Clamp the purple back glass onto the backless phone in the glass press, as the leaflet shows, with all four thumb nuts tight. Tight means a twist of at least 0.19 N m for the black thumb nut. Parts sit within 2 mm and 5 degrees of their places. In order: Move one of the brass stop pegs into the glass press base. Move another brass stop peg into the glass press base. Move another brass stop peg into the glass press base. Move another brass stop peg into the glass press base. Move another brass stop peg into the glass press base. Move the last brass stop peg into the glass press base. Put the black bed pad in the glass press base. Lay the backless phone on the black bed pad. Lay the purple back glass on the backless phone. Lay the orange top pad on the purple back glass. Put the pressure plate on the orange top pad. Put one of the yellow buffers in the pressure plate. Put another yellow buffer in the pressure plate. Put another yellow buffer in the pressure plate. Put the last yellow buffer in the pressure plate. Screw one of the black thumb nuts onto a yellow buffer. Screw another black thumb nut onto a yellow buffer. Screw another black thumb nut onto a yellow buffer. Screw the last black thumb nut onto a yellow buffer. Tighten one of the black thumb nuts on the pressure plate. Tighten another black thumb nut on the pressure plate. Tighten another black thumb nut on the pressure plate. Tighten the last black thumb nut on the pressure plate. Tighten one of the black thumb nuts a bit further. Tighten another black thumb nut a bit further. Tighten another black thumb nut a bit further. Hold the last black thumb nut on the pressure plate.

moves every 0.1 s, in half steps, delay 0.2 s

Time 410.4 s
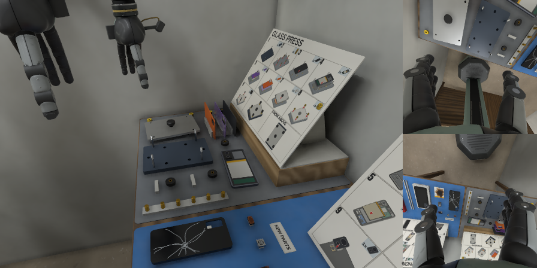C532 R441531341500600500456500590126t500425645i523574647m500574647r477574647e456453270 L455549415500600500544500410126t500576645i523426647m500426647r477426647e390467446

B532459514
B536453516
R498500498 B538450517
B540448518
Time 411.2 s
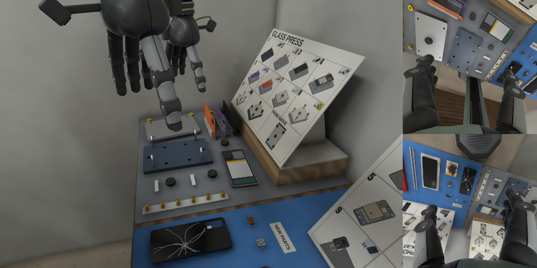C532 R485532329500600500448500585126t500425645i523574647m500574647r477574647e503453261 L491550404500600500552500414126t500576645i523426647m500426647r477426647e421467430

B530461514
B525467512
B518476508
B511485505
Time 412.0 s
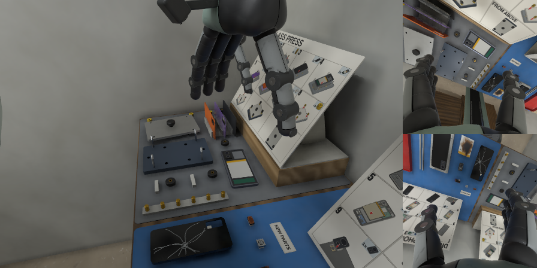C532 R512532324500600500443500582126t500425645i523574647m500574647r477574647e538453257 L514550399500600500557500418126t500576645i523426647m500426647r477426647e445467421

hold
hold
hold
hold
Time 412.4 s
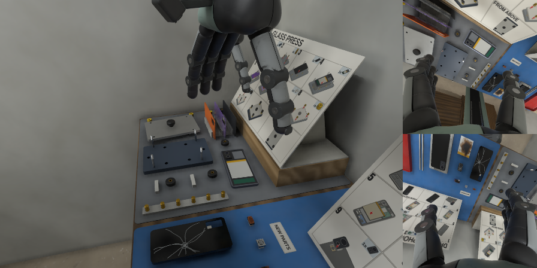C532 R511532325500600500443500582126t500425645i523574647m500574647r477574647e537453257 L514550400500600500557500418126t500576645i523426647m500426647r477426647e445467421

hold
hold
hold
Li500496498r500496498
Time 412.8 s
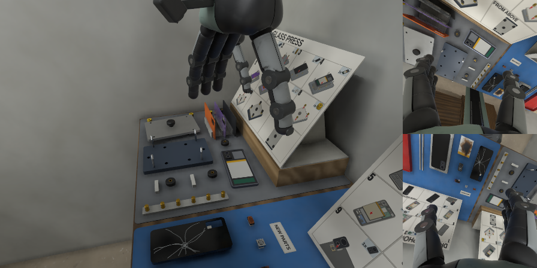C532 R511532325500600500443500582126t500425645i523574647m500574647r477574647e538453257 L514550400500600500557500418126t500576645i523426647m500426647r477426647e445467421

Li500487494r500487494
Li500480490r500480490
Li500477485r500477485
Li500482487r500482487
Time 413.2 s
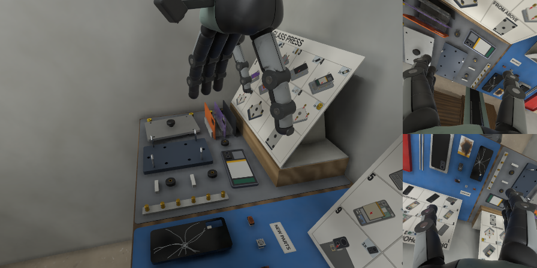C532 R511532325500600500443500582126t500425645i523574647m500574647r477574647e538453257 L514550400500600500557500418126t500576645i523419644m500426647r477419644e445467421

hold
Li500493494r500493494
Li500496496r500496496
R498502498 L497500497t500498500i500498498m500502500r500498498
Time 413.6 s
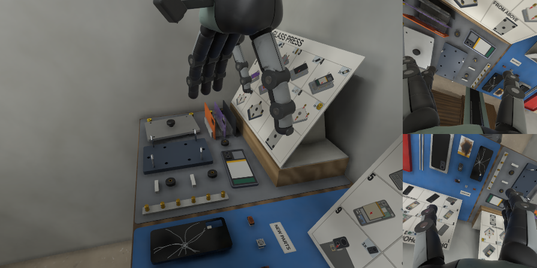C532 R511532325500600500443500582126t500425645i523574647m500574647r477574647e538453257 L514550400500600500557500418126t500576645i523401632m500426647r477401632e445467421

R507520487e499500487 L486510489500502500500t500495500m500505500e498498502
R518544475e497496475 L474522478500506500500t500492500m500508500e491492504
R529572463e496496464 L459536462500510500500t500490500m500510500e487482503
R537594453e500508463 L448546449500512500500t500489500m500511500e485478501
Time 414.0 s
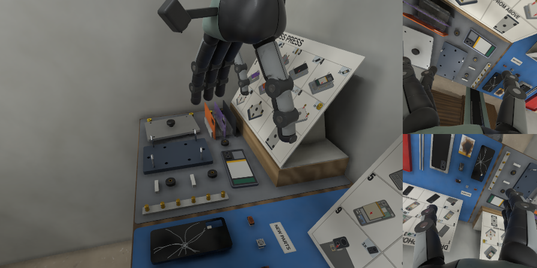C532 R513535323500600500443500582126t500425645i523574647m500574647r477574647e538453256 L512552398500600500556500417125t500572645i523397629m500430647r477397629e444467421

R542602450e514536464 L440554446500512500500t500491500m500511500e489494506
R542602450e522558466 L440556446500512500500t500493500m500511500
R534584458e519554471 L444554449500514500500t500494500m500511500
R523560470 L442554448498514500500t500494500m500511500
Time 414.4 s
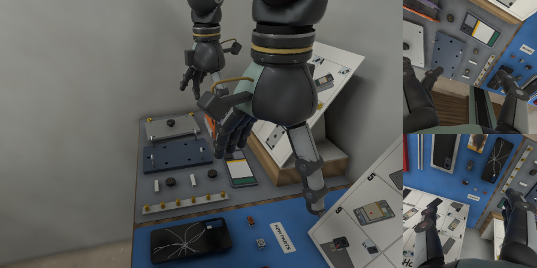C532 R520553315500600500443500582126t500425645i523574647m500574647r477574647e538456248 L502561389500600500549500413103t500562646i523397629m500441647r477397629e441464422

R510532482 L438554445498514500500t500493499m500511500
R499508494 L440552448500512500500t500493499m500511500
L442554448500512500500t500492499m500512500
L442558446500514500500t500492500m500512500
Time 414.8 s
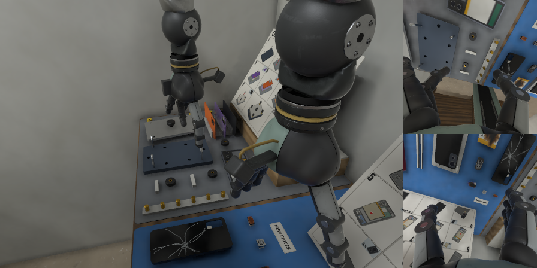C532 R526567308499600500443500582126t500425645i523574647m500574647r477574647e541465243 L490573377500600500540500408084t500556646i523397629m500454647r477397629e442470424

L444558447500514500500t500491500m500512500
L444556447500512500500t500491500m500512500
L440552446498512500500t500491500m500512500
L438548445498514500500t500491500m500511500
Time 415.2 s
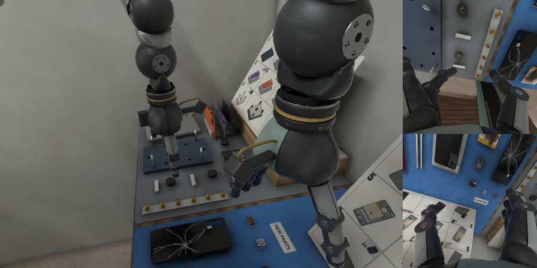C532 R526567308500600500443500582126t500425645i523574647m500574647r477574647e541465243 L476587365500600500529501404060t500546645i523397629m500469647r477397629e447478422

L441550450500514500500t500490500m500506500
L448550456500512500500t500488500m500505500
L465540472t500488500
L484526488t500488500
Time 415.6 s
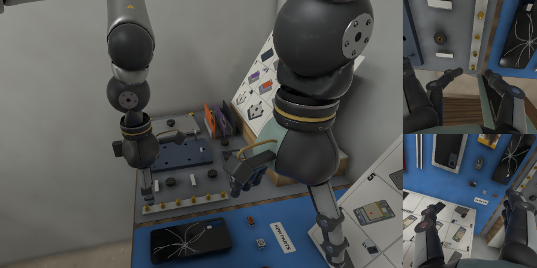C532 R526567308500600500443500582126t500425645i523574647m500574647r477574647e541465243 L464598353500600500520500402039t500536645i523397629m500480647r477397629e455489417

L494510499t500494500
Lt500493498i500502502m500511496r500502502
Lt500499500i500501500m500500499r500501500
Lt500496500i500501500m500498500r500501500
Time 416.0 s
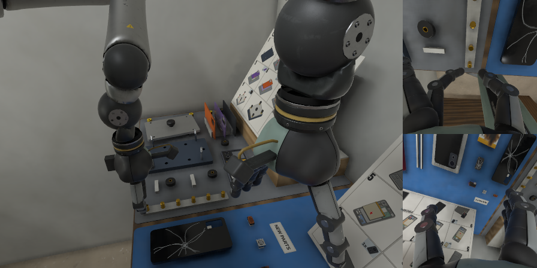C532 R526567308500600500443500582126t500425645i523574647m500574647r477574647e541465243 L461603351500600500518500402026t500525645i523397629m500482647r477397629e457495414

L498500500t500495499i500501500m500504499r500501500
Lt500486495i500503503m500518492r500503503
Lt500499500i500498499m500498501r500498499
R496498501 Lt500501501i500499500r500499500
